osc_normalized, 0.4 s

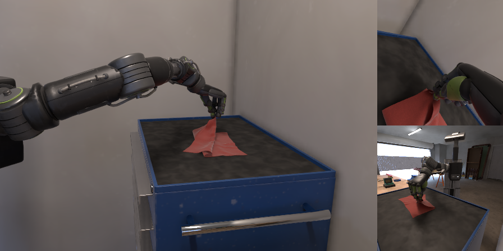R 685 -299 190, 17 -9 -98, 88 -44 19, 0, tips 16 44 113, 26 53 110, 7 57 115, -11 51 111, -28 53 98. Camera -303 -831 428, 81 53 -25, 54 -84 0

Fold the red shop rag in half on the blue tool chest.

[0.035, -0.033, -0.070, -0.018, -0.035, -0.013, 1.00, 0.000, 0.000, 0.000, 0.000, 0.000, 0.000, 0.000, 0.000, 0.000, 0.000, 0.000, 0.000, 0.000, 0.000, 0.000]
